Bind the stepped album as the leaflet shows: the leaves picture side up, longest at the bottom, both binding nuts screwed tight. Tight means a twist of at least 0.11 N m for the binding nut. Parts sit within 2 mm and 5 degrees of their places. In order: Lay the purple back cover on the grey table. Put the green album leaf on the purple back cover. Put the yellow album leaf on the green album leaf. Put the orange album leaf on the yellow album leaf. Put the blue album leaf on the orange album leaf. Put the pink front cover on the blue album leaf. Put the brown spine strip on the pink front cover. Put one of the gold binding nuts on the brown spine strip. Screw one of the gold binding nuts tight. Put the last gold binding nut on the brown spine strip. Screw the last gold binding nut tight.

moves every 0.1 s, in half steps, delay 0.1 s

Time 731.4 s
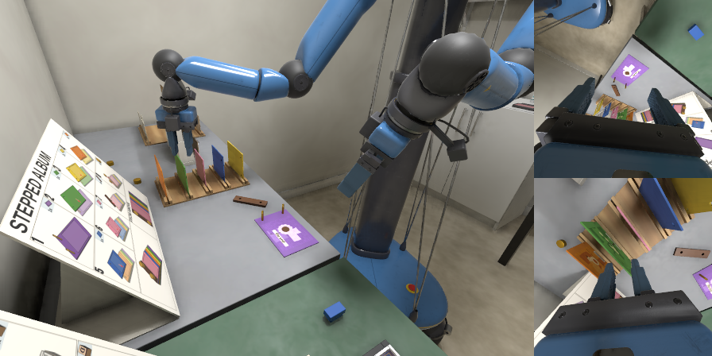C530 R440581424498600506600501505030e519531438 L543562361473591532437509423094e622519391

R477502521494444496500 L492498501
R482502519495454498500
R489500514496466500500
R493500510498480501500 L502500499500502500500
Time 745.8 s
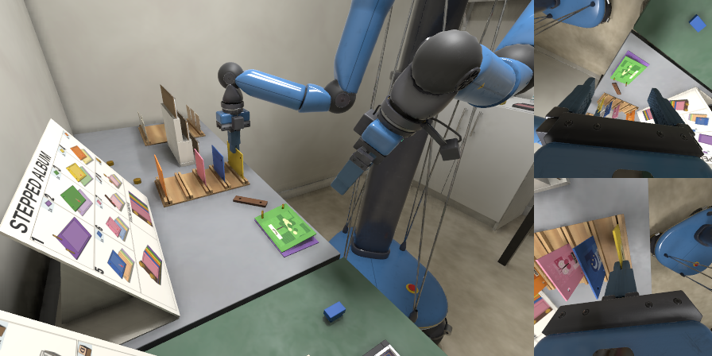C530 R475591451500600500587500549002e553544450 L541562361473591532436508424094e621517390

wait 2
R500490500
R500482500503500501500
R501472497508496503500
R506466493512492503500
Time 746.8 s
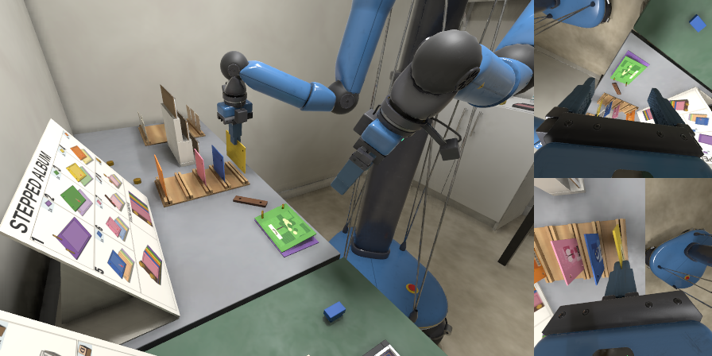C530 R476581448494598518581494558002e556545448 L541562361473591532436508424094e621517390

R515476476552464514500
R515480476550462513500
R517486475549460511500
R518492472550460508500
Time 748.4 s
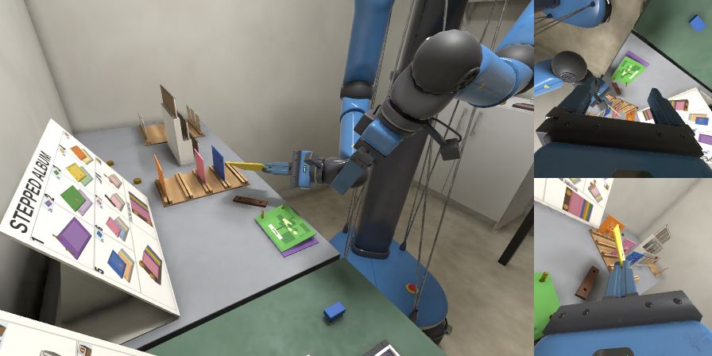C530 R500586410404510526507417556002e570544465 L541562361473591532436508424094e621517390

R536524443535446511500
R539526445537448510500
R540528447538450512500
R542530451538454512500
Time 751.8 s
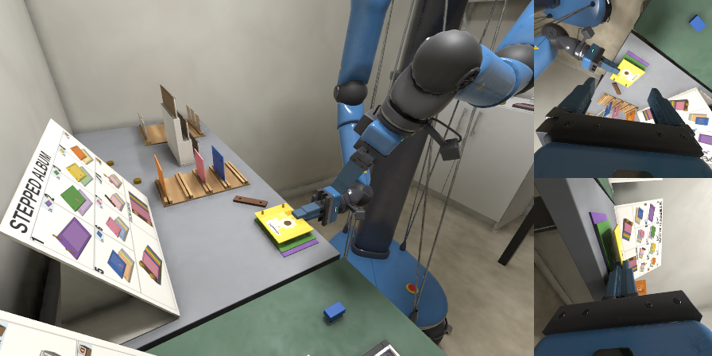C530 R519608387413500451500400500002e566544464 L541562361473591532436508424094e621517390

hold
hold
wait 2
R506498504
R515498509
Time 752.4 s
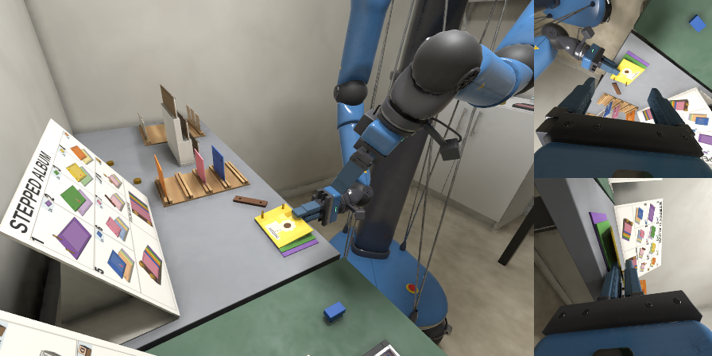C530 R520608387413500451500400500012e566544464 L541562361473591532436508424094e621517390

R524498514
R530492517
R527478521498504501500
R518466525495510502500
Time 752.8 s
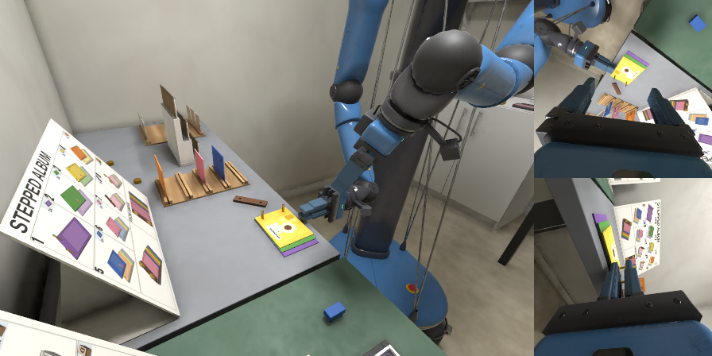C530 R525606390413500451500400500012e563544466 L541562361473591532436508424094e621517390

R495454528490522502500
R472444530485534505500
R449444534478544505500
R436448537475552507500
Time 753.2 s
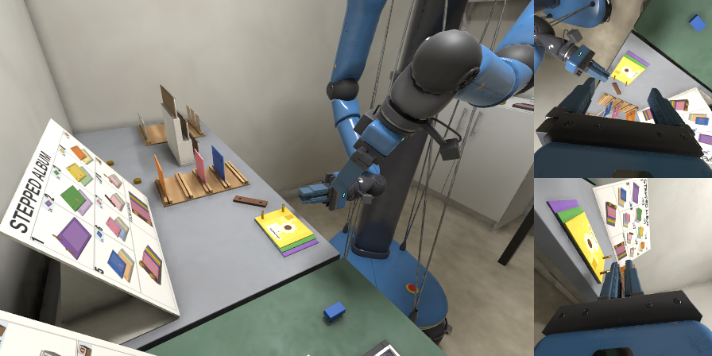C530 R522596396405494470503400509012e561543469 L541562361473591532436508424094e621517390

R429452538473556508500
R429456536470558507518
R428460534468558506500
R429464532468556506500
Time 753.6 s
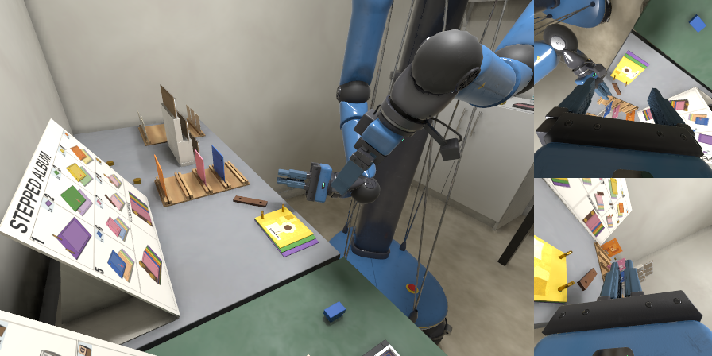C530 R506585404402488513515405527012e567545463 L541562361473591532436508424094e621517390

R425470529465554505500
R424472525464554503500
R423476523461554502500
R421480524459550501500
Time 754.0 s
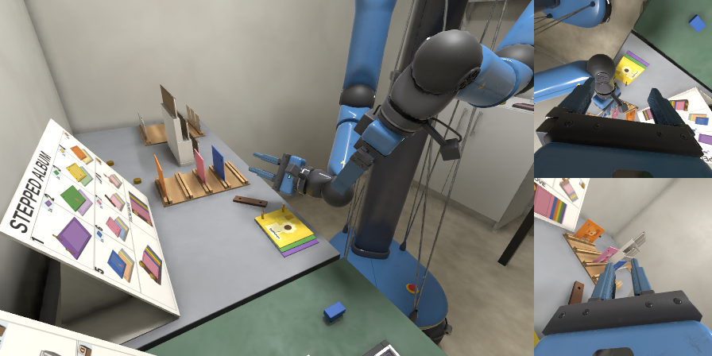C530 R490579411416495554531414541030e566545447 L541562361473591532436508424094e621517390

R421484524456548500500
R422488522455548498500
R424490521453546497500
R426494520453544497500
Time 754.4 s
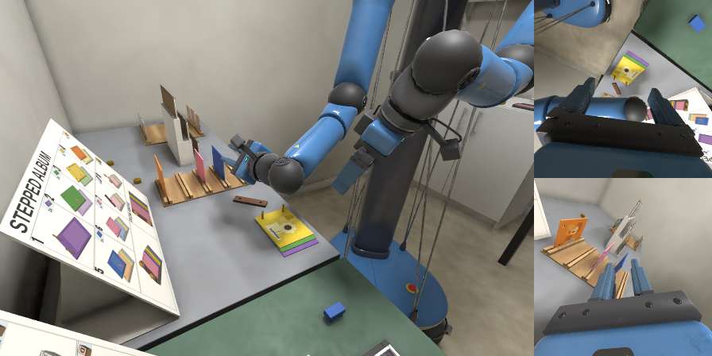C530 R473576416442518579549430552030e555543432 L541562361473591532436508424094e621517390

R427496517450542496500
R430498516448540497500
R433502512447536495500
R433504508447534493500
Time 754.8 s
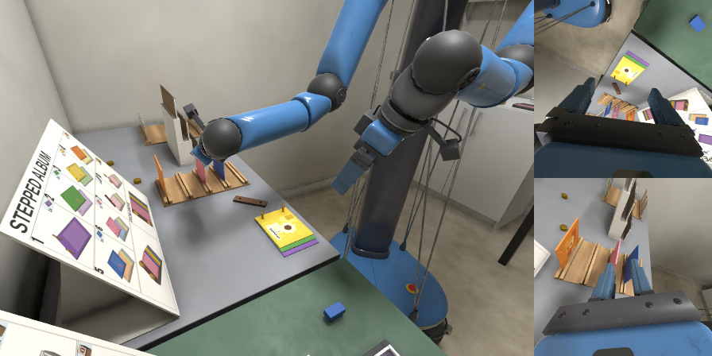C530 R457575420469551580565449557030e538537424 L541562361473591532436508424094e621517390

R434504503444532492500
R433508501444528492500
R433510501441526491500
R435512501439524492500
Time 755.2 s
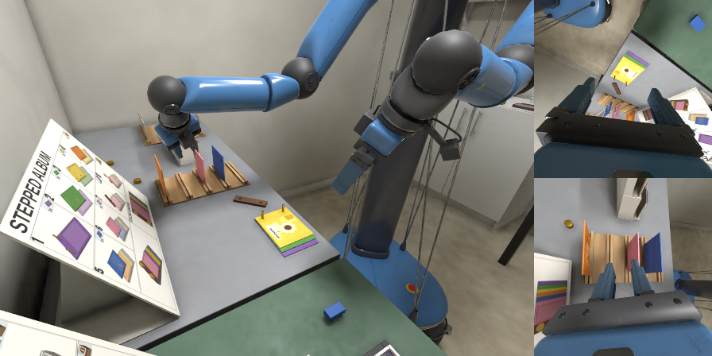C530 R442577420490582557576469558030e521528424 L541562361473591532436508424094e621517390

R435512502441520496500
R436512504445518498500
R445510505452516500500
R458508503461514500500
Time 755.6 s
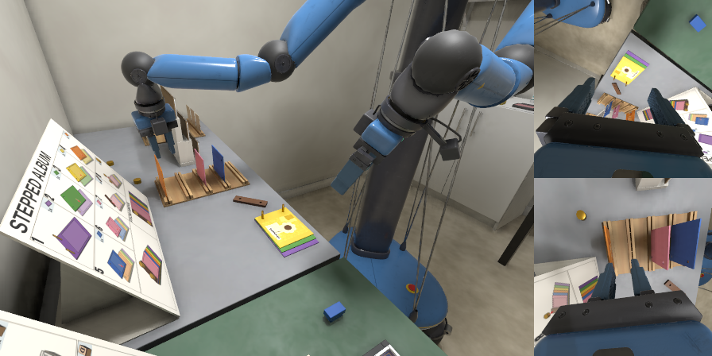C530 R428580421500598518584490553030e506519431 L541562361473591532436508424094e621517390

R471504504474508501500
R484502503486504502500
R494500501492502501500
hold
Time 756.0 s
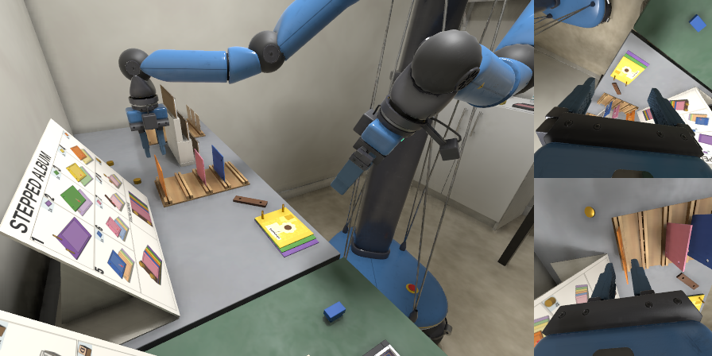C530 R422581422500600501587500549030e500515437 L541562361473591532436508424094e621517390

R500500500
hold
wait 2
R502508499
R502520499
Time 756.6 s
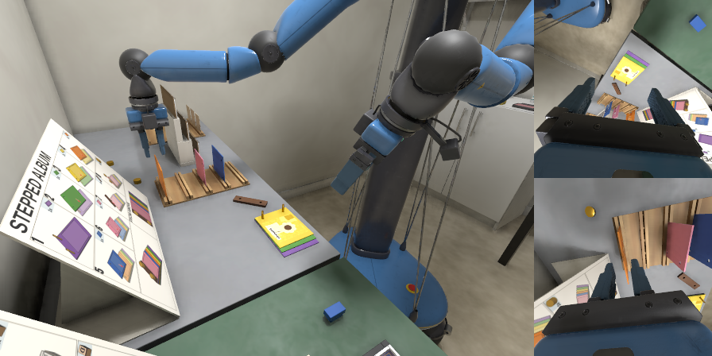C530 R422581422500600500587500549030e500514437 L541562361473591532436508424094e621517390

R502532499
R503540501
R503534501
R502522499500502500500
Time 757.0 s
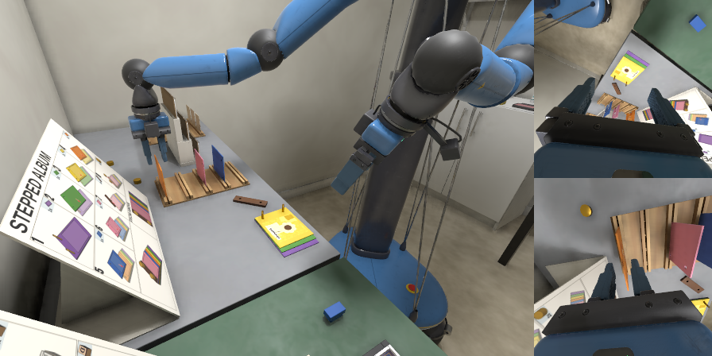C530 R422588422500600500587500549030e499513437 L541562361473591532436508424094e621517390

R500510500
hold
hold
R502500499500500500470
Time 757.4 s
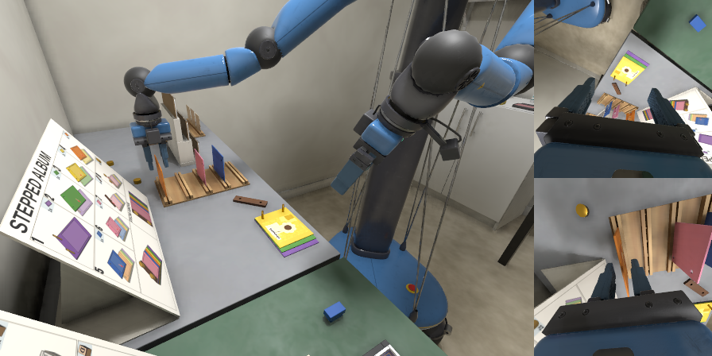C530 R422591422500600500588500548030e498512437 L541562361473591532436508424094e621517390

hold
R500500500
hold
hold
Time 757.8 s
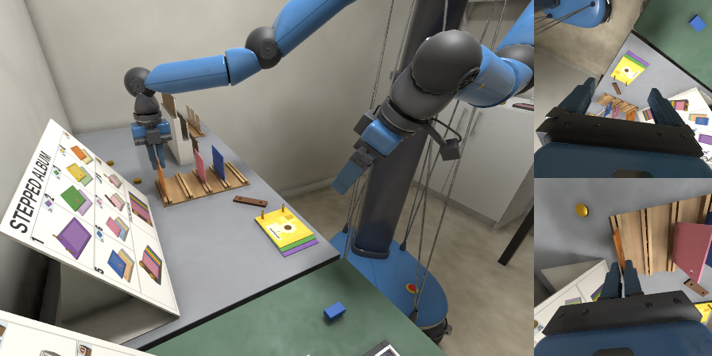C530 R422591422500600500588500548004e498512437 L541562361473591532436508424094e621517390

hold
hold
hold
R500490500
R502480499502498499500
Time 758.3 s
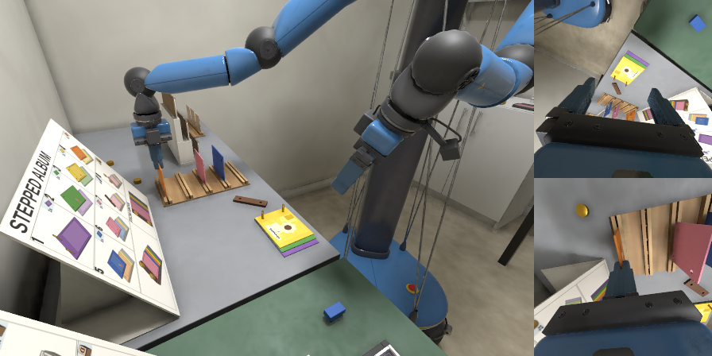C530 R422591422500600500588500548002e498512437 L541562361473591532436508424094e621517390

R504470498507494501500
R510462498515488500500
R515460495527480497500
R518462492537472499500
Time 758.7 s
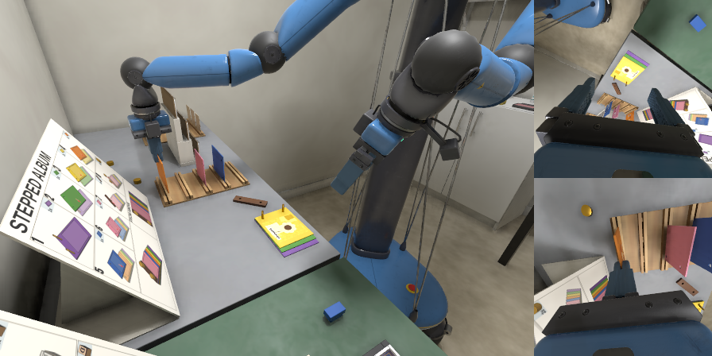C530 R424584421500600508584495554002e501515435 L541562361473591532436508424094e621517390

R524462489547466501500
R528462490555466502500
R528462490558466507500
R530460489558468512500
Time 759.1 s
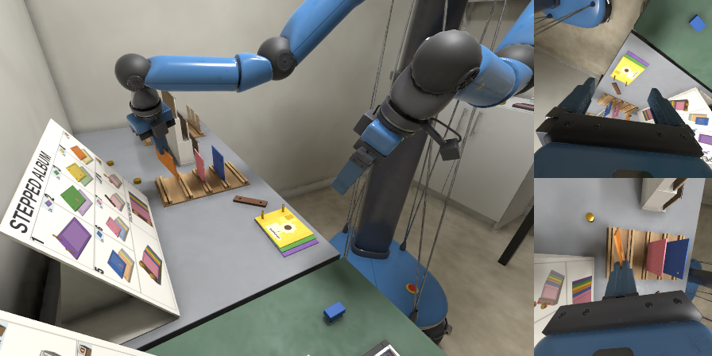C530 R429576419492590543569474568002e506517426 L541562361473591532436508424094e621517390

R537464490557470516500
R542468492557470520500
R553476496557468525500
R563482498554466528500
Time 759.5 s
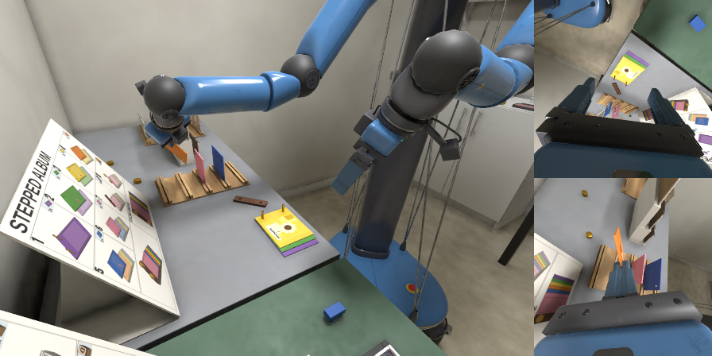C530 R437568417468562571558453567002e520526420 L541562361473591532436508424094e621517390

R574490498552464527500
R583496496553462525500
R590502491551458521500
R592508485550456515500
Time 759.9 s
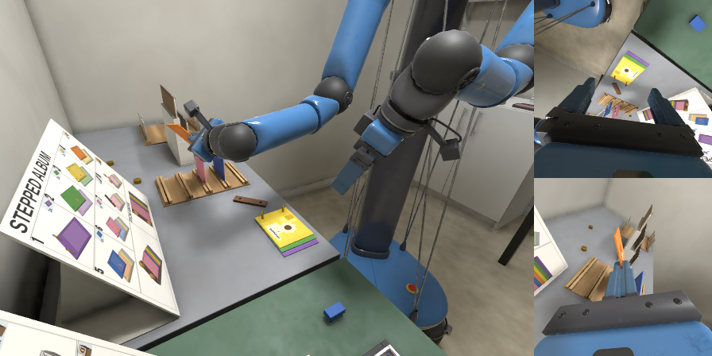C530 R454566416438524575550438561002e543539427 L541562361473591532436508424094e621517390

R593514478548454509500
R592520470547452507500
R588526461545450504500
R584534454544448500500
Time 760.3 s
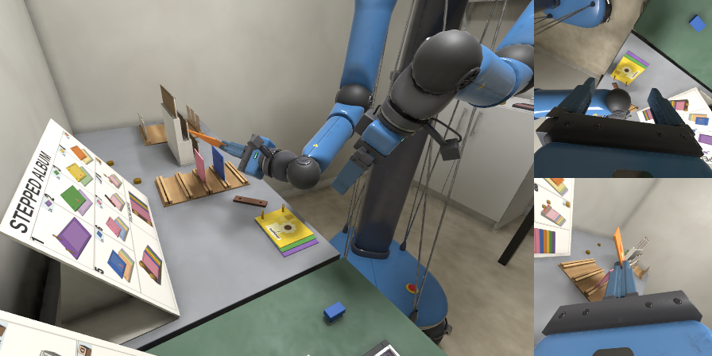C530 R475569410414495551535421551002e562545442 L541562361473591532436508424094e621517390

R583542450542446497500
R583548450542444497500
R583554450540444496500
R584560452539444494500
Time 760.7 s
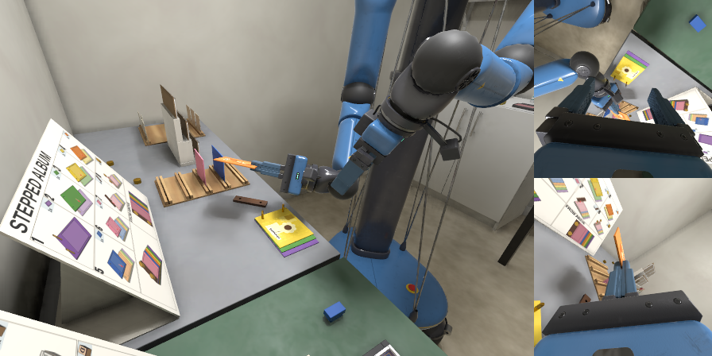C530 R493578399401486510516407533002e570545457 L541562361473591532436508424094e621517390

R582564457538444492500
R579566465534446493500
R569564474531452495500
R557562481524462496500
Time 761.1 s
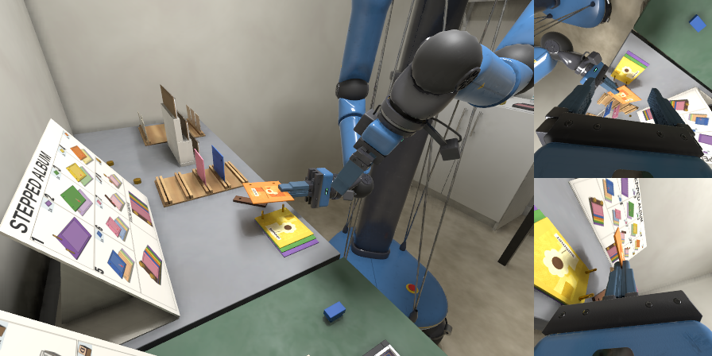C530 R511591390406493467503401511002e568543469 L541562361473591532436508424094e621517390

R538554487516474497500
R524544494510484498500
R512528497505492498500
R504514498
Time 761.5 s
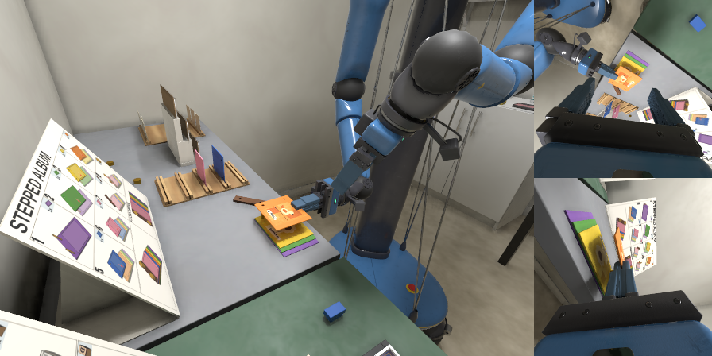C530 R519602388413499451501400501002e566543470 L541562361473591532436508424094e621517390

R500506500
hold
hold
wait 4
R498502501
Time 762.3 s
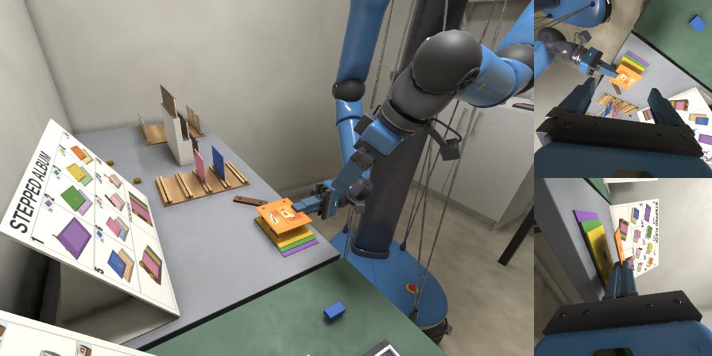C530 R519603388413500451500400500002e566543470 L541562361473591532436508424094e621517390

R496504502
R496506502
R498510501
R500514500
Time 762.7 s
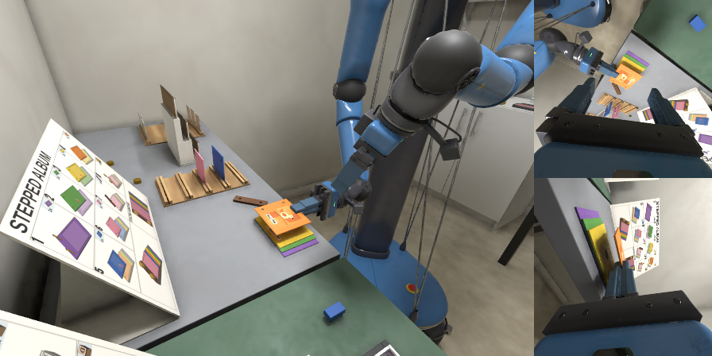C530 R518604388413500451500400500002e566544469 L541562361473591532436508424094e621517390

R500514500
hold
R500502500
hold
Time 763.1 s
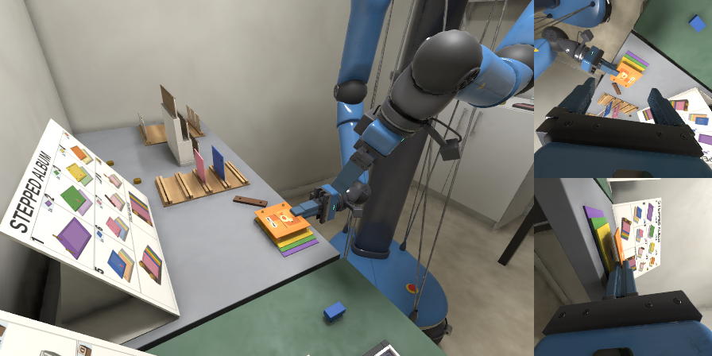C530 R518607388413500451500400500002e566544466 L541562361473591532436508424094e621517390

hold
hold
R500500500500500500514
R500500500500500500510
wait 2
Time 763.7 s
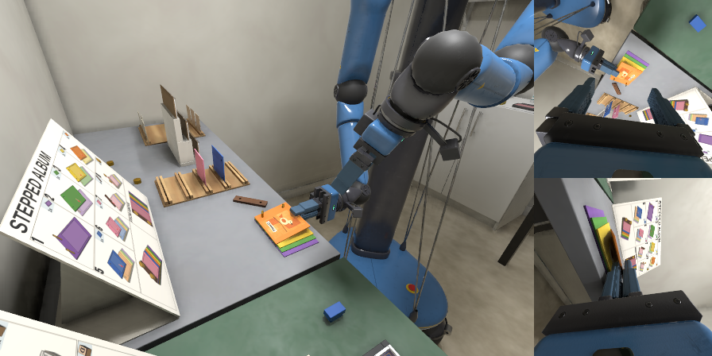C530 R518607388413500451500400500012e566544466 L541562361473591532436508424094e621517390

hold
hold
hold
hold
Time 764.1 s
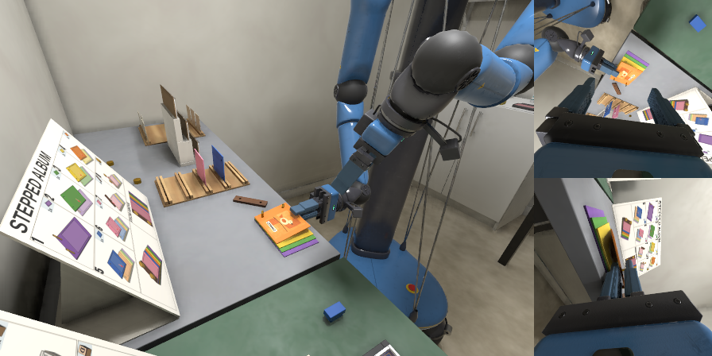C530 R518607388413500451500400500012e566544466 L541562361473591532436508424094e621517390

R506498504
R515498509
R524496514
R530490517
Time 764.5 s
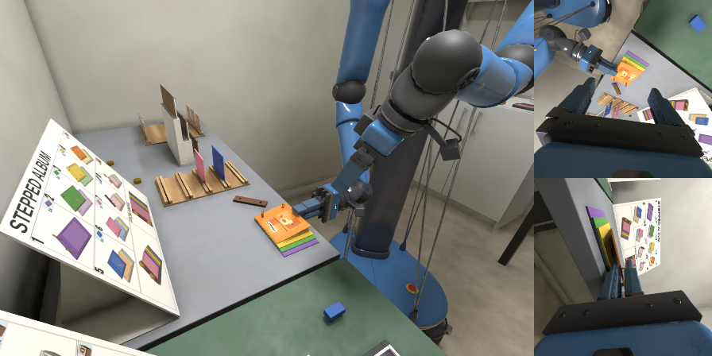C530 R520607389413500451500400500012e565544467 L541562361473591532436508424094e621517390

R529480522497504499500
R519470529494512496500
R496460535486522493500
R474456540478530490500
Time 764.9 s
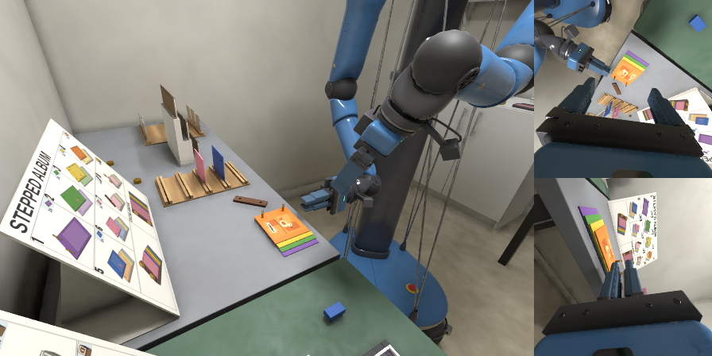C530 R525601395410500456498400504012e560543471 L541562361473591532436508424094e621517390

R458462547473542488500
R446470555467550486500
R442474556464554488500
R444476556463554490518
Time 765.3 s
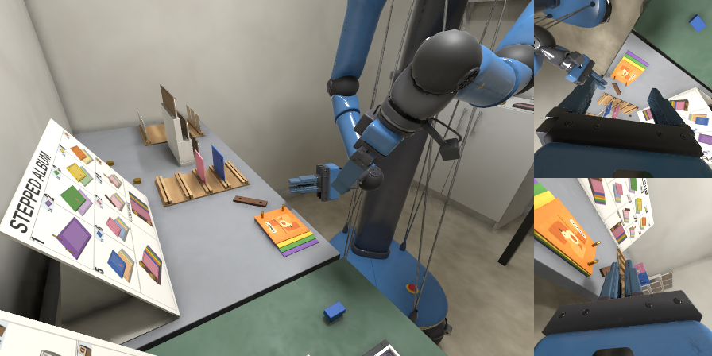C530 R515594406401504487493404527012e562542475 L541562361473591532436508424094e621517390

R448476551465556491500
R449476549465556491500
R450476546465556491500
R452476545465556491500
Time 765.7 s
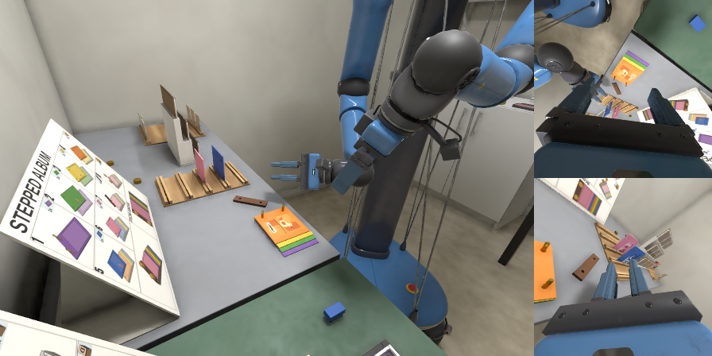C530 R503589417405513527503415553030e570543472 L541562361473591532436508424094e621517390

R453478543464556492500
R454480540463556490500
R457482537463554490500
R461484535460552489500
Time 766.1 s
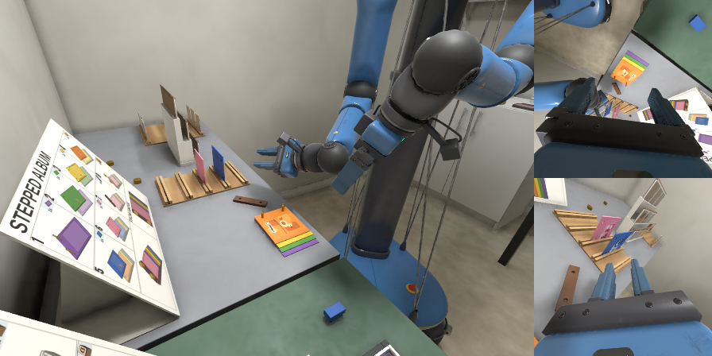C530 R493584426425532557523431569030e573544463 L541562361473591532436508424094e621517390

R462486532458550488500
R463486530458548488500
R463488525456546489500
R464490523452544491500
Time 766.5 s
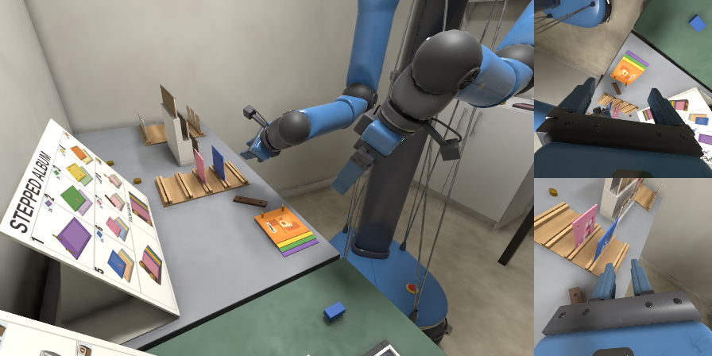C530 R485581433453558566545451575030e570545453 L541562361473591532436508424094e621517390

R462490519451542489500
R462492517449540490500
R459494516448538490500
R456496515447536489500
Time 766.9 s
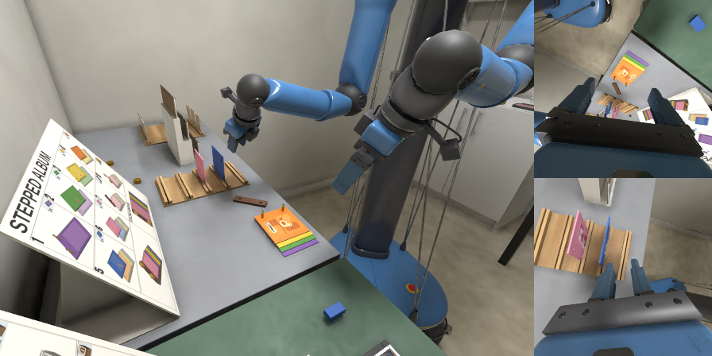C530 R476580438478584550566475571030e560545446 L541562361473591532436508424094e621517390

R455500516449534488500
R454504519449534490500
R458504519456530489500
R465504515464522492500
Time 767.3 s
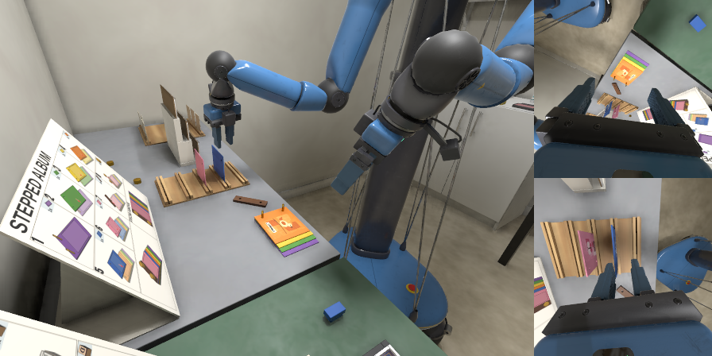C530 R466580441495598517582494557030e547543445 L541562361473591532436508424094e621517390

R476502511476514495500
R488500508486508498500
R495500502493504499500
hold
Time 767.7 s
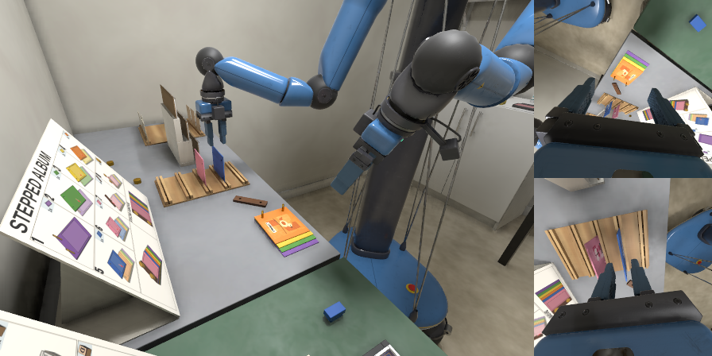C530 R462581444500600500587500549030e539541448 L541562361473591532436508424094e621517390

hold
hold
hold
R500508500
R500518500
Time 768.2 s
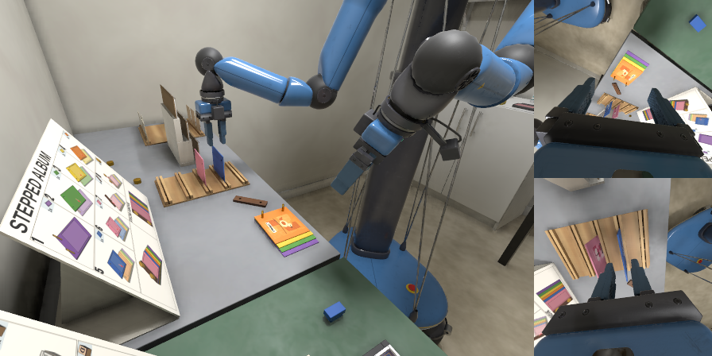C530 R461581443500600500587500549030e539541448 L541562361473591532436508424094e621517390

R500532500
R501540502
R501534502
R500522500
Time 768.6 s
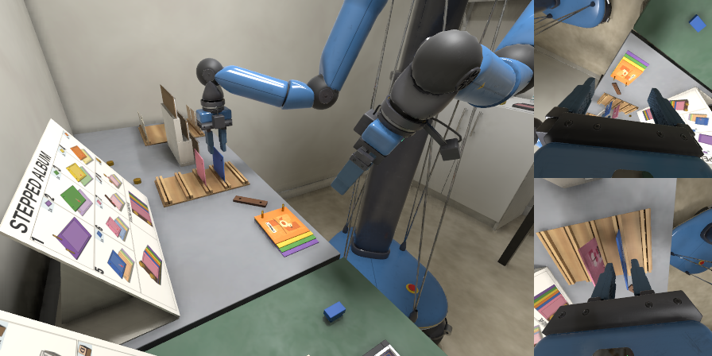C530 R462589444500600500587499549030e540541448 L541562361473591532436508424094e621517390

R500510500
hold
hold
R500500500500502500470
hold
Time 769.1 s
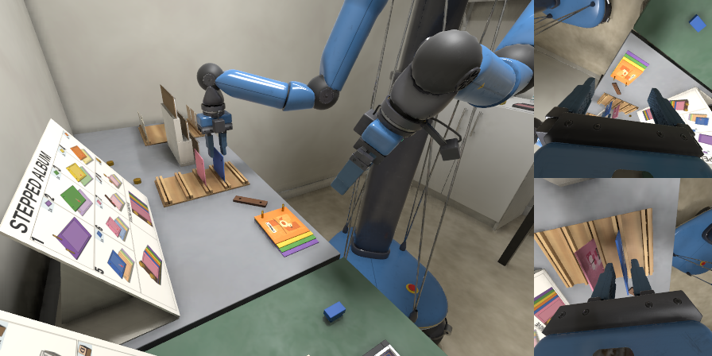C530 R461591444500600500587500549030e541542448 L541562361473591532436508424094e621517390

hold
hold
hold
hold
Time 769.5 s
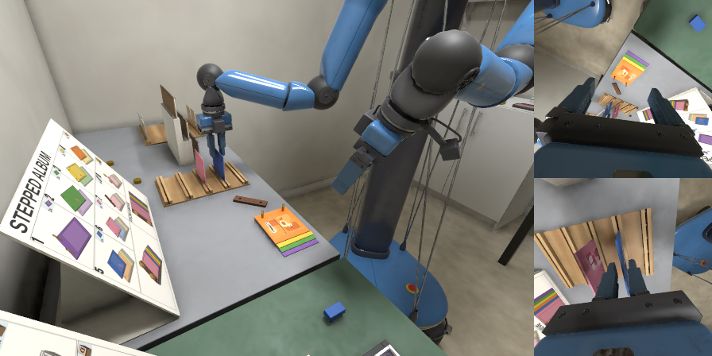C530 R461591444500600500588500548014e541541448 L541562361473591532436508424094e621517390

hold
hold
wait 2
R502490499
R502480499501500502500
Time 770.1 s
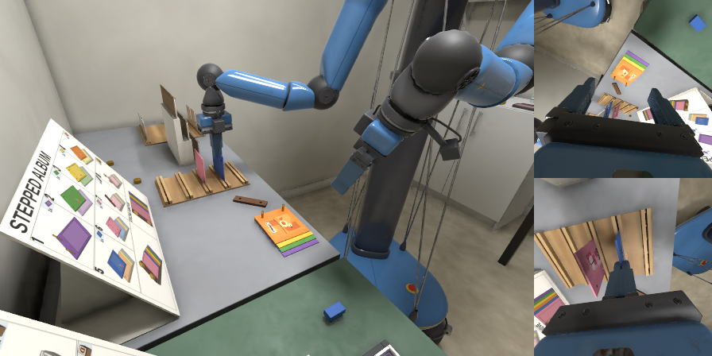C530 R461591444500600500588500548002e541541448 L541562361473591532436508424094e621517390

R502474495506496504500
R505468491515494504500
R509466485527488506500
R512470477537482510500
